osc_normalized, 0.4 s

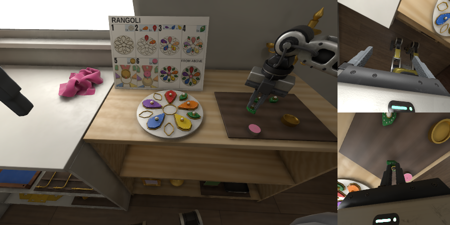R 411 -373 63, 0 0 -100, -72 -70 0, 11. L 282 219 264, 0 0 -100, 0 -100 0, 110. Base. Head -10 46. Camera 119 -14 385, 68 -12 -72, -17 -98 0

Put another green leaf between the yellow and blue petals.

[-0.013, 0.288, 0.047, 0.013, 0.000, -0.024, 1.00, 0.000, 0.000, 0.000, 0.000, 0.000, 0.000, -1.00, 0.000, 0.000, 0.000, 0.000, 0.000]
